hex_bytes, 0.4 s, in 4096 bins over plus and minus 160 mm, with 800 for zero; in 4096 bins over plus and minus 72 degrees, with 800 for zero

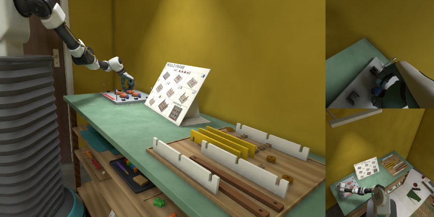R -252 305 1575, 0 100 0, 72 0 69, 25, tips 14 27 124, 24 67 125, 6 67 125, -10 41 60, -22 40 54. Base. Camera 1126, 1 27 96, 100 -5 0

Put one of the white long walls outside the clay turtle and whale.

7FD7BE6BF800800800BB88008008008008008008008008008017E582A8067FE826800800800
